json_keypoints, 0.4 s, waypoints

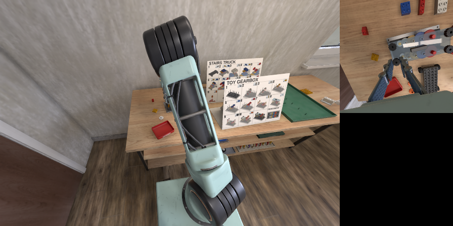R 573 53 101, 0 0 -100, 14 -99 0, 23. Base. Head -8 48. Camera -2 124 605, 66 -9 -74, -14 -99 0
{"arm": {"points": [572.4, 52.9, 221.4, 569.5, 73.9, 101.3, 575.5, 31.2, 101.4]}, "base": [0.0, 0.0, 0.000], "head": [-0.138, 0.836]}

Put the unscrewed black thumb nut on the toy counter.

{"arm": {"points": [572.0, 51.2, 221.9, 563.3, 64.5, 102.0, 581.1, 39.2, 101.9]}, "head": [-0.136, 0.834]}
